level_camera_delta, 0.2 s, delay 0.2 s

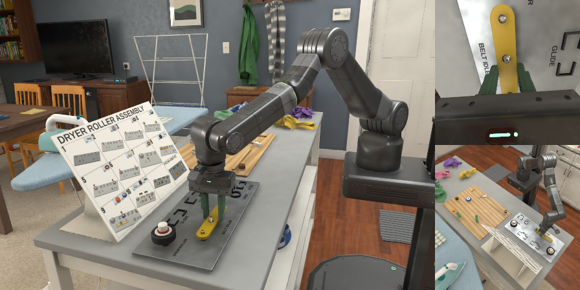R -26 449 744, 0 100 0, -94 0 34, 31. Base. Camera 484, -1 33 94, 100 4 0

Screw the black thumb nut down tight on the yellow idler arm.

R500499500500500500514 B500500500
